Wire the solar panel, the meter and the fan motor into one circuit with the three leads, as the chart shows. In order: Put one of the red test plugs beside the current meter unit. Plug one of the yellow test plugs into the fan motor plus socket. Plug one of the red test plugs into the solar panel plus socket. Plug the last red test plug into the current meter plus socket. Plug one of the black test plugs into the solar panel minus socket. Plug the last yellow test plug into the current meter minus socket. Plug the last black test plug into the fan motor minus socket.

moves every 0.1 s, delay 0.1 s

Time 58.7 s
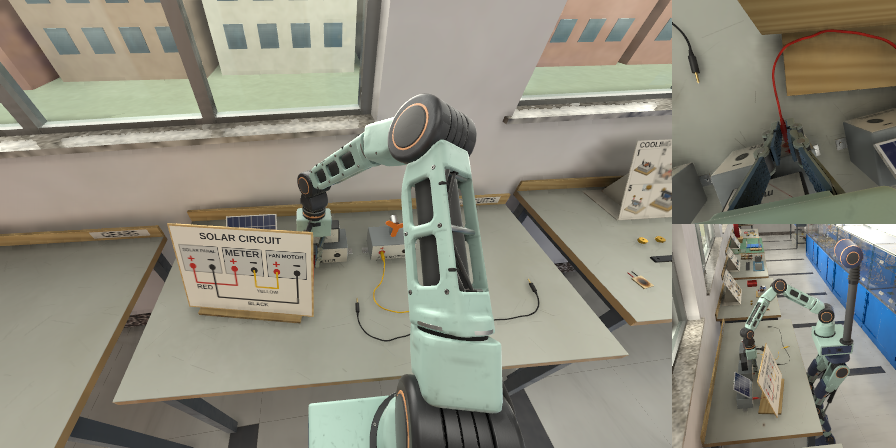C545 R482664377495599485401494492011e534541338

hold
hold
R500501503
R501501499
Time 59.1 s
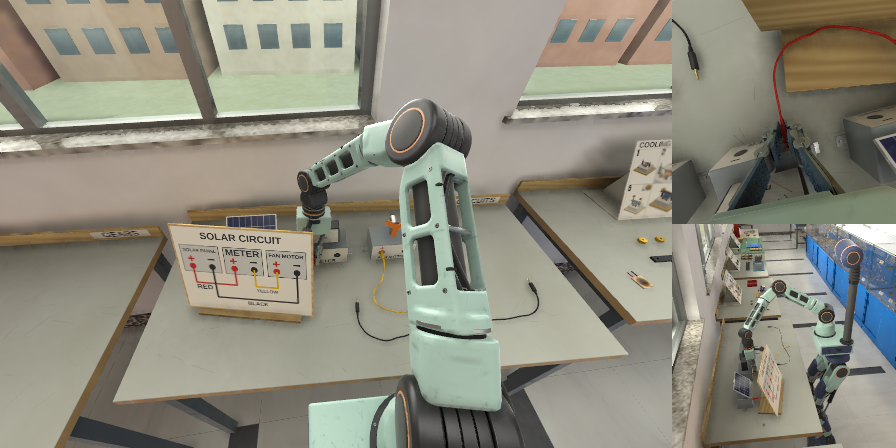C545 R482664379495599484401494492011e534543339

R501501498
hold
hold
R501500499500500499515
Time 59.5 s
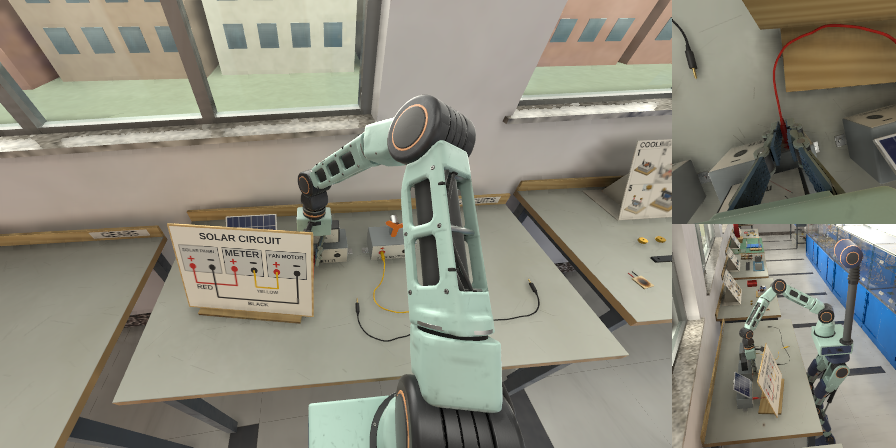C545 R482664378495599486401494492011e534541338

hold
hold
hold
R500495498500501500512e498494497
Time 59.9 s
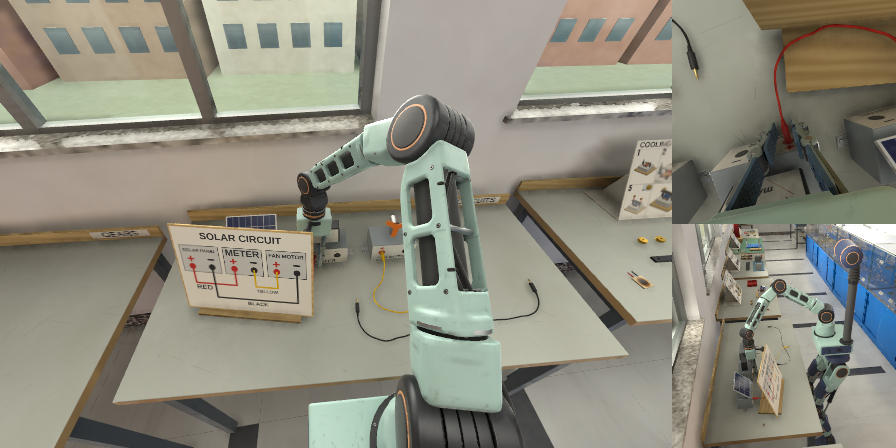C545 R483664378496599486400494492026e534541338

R502485495e501487492
R510478490498500501500e510483488
R523478484496501501500e520483487
R533485479494502501500e525485487
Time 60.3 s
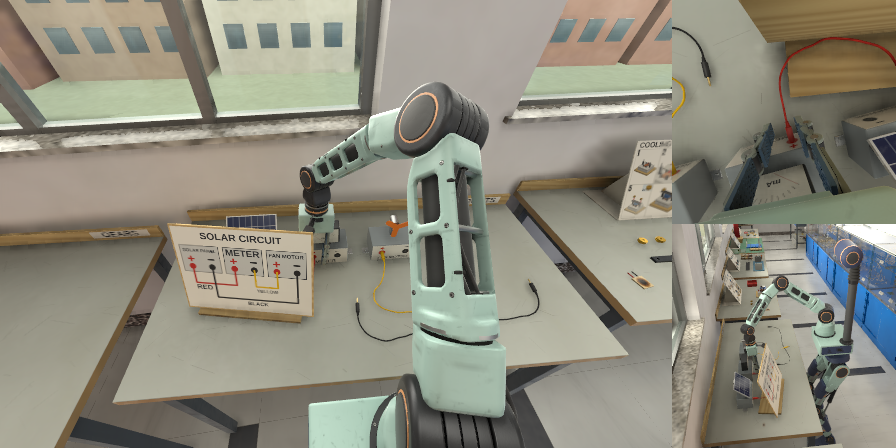C545 R486657375495599485400494493038e536536335

R538495474493503500500
R538501470494503499500
R535501465496503498500
R531501460497502496500
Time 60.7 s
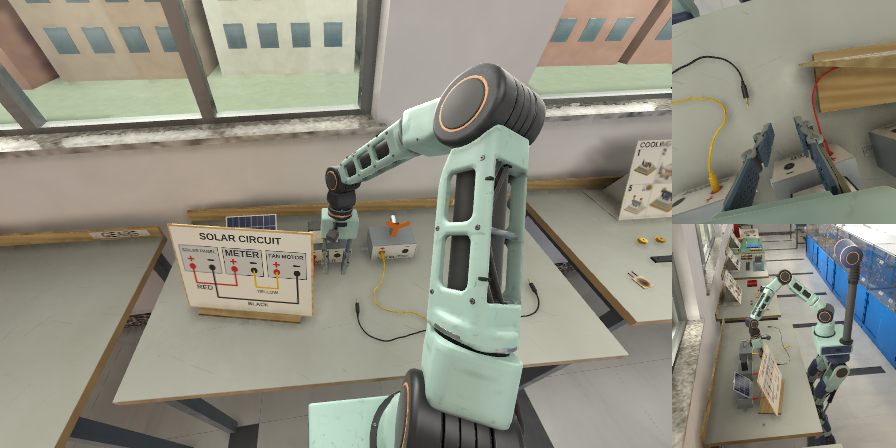C545 R502655363494597477400494498038e546530329

R528501459498502495500
R525501462499501496500
R520501468499501497500
R514501477498501497500
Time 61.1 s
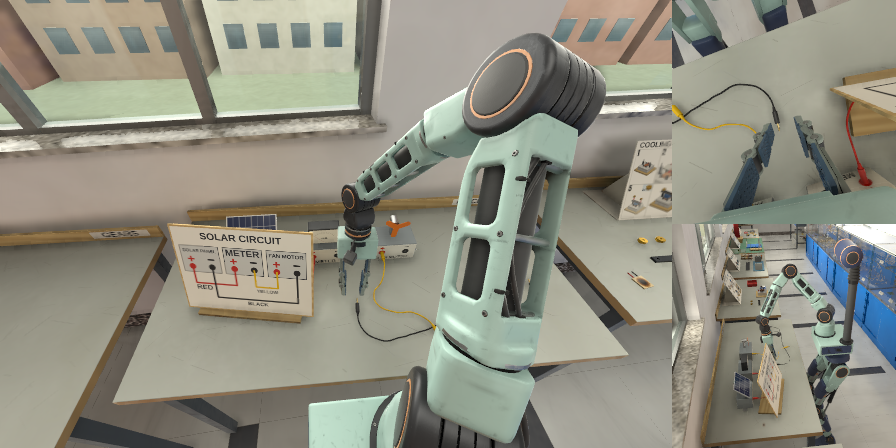C545 R513655346499597476400499500038e550522320

R508500489
R503500496
hold
hold
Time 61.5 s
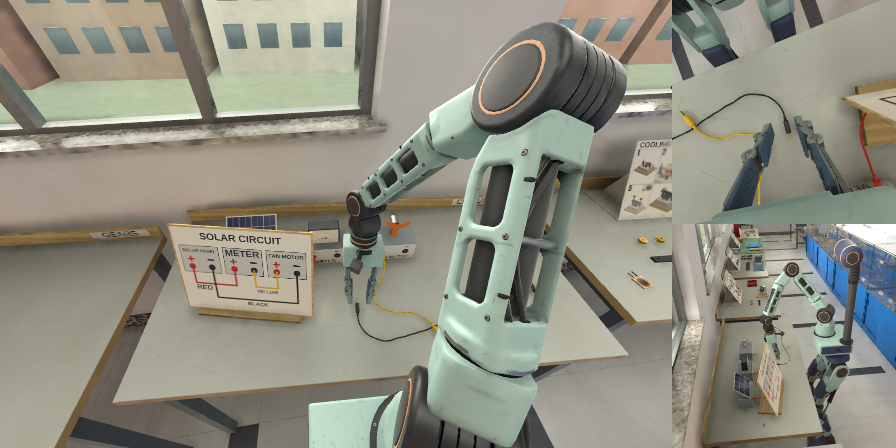C545 R516655341501597475400501501038e550519317

R500500500
hold
R500507500500500500492
R499519500
R498530501500501500500
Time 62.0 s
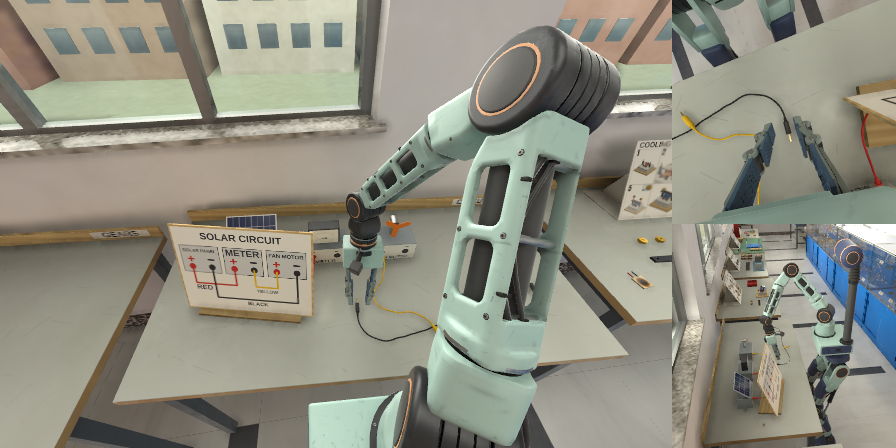C545 R516658342501597475400501501031e550520318

R498533502
R499529501501501500500
R500520501
R500511500
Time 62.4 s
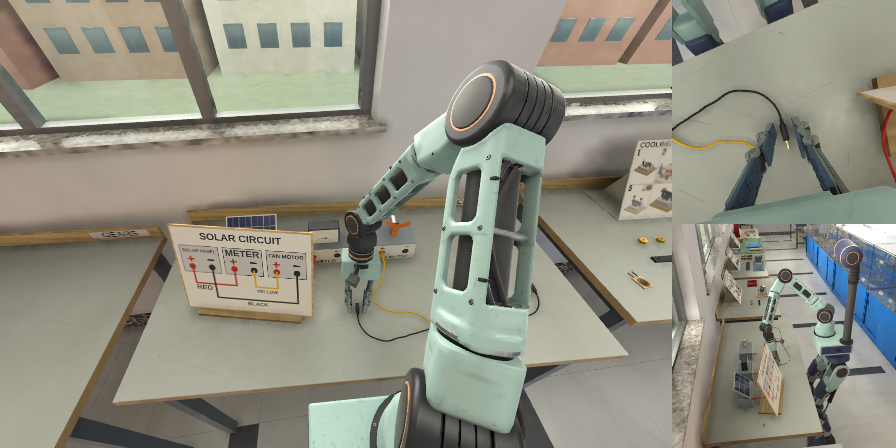C545 R516671342500597474400501503030e549529327

hold
R500504501500500500490
R500504501500500500490
R500504500500500500490
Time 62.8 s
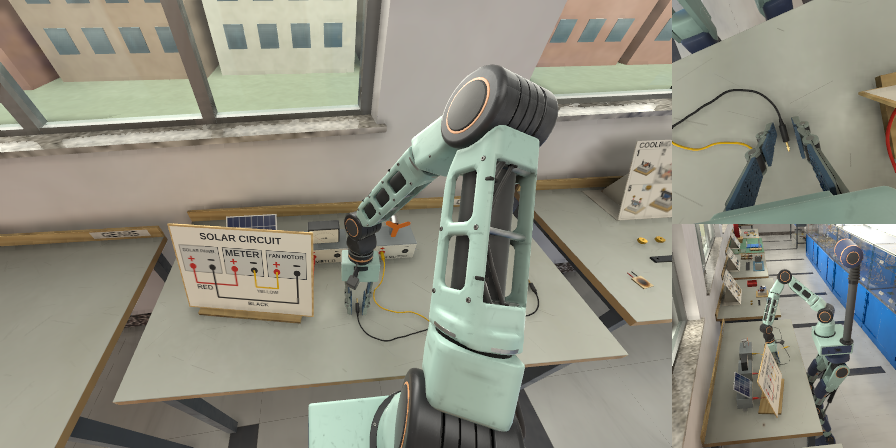C545 R516672342501597475400501503027e548530328

R500503500500500500490
R499503500500500500490
R500503500500500500493
R500502500500500500494
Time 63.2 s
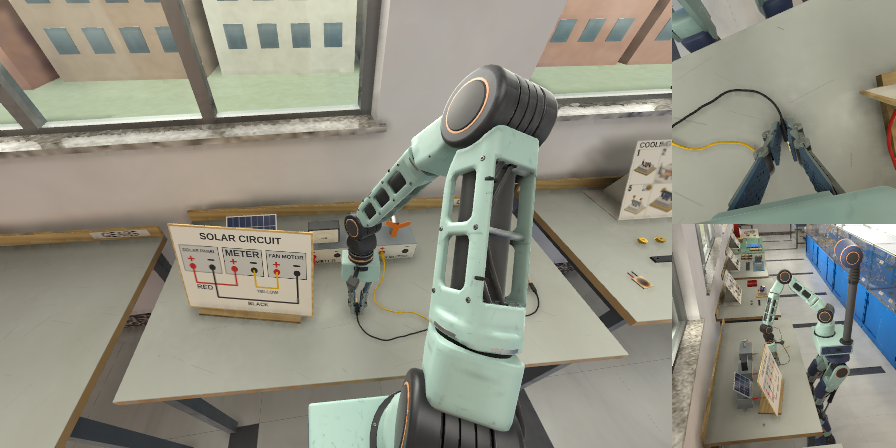C545 R516672342501597475400501503011e548530328

R500502500500500500494
R500502500499500500494
hold
hold
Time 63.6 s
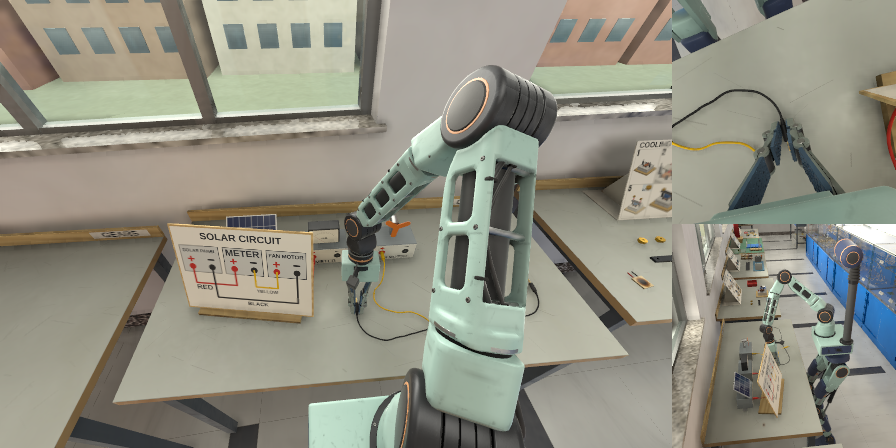C545 R516672342501597474400501503011e548530328

hold
R500489503
R498476508
R495467516500499500500
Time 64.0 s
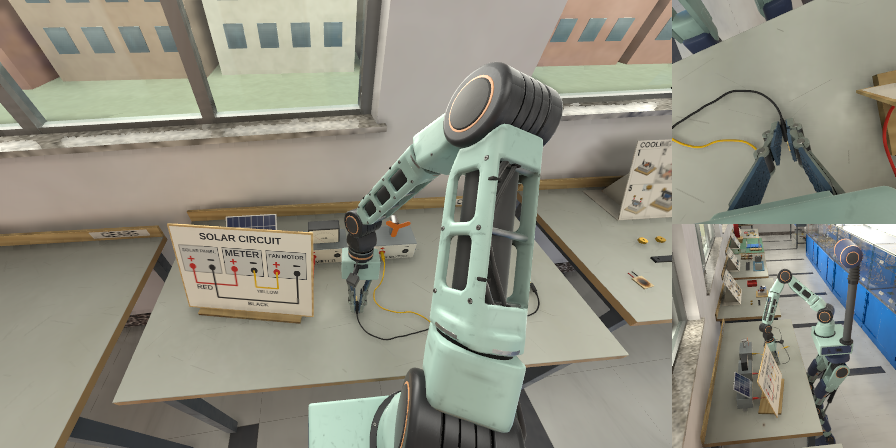C545 R516669343501597475400501503011e549529327

R490466524500498500500
R485471536499497500500
R481479543499497500500
R475484544498497500500
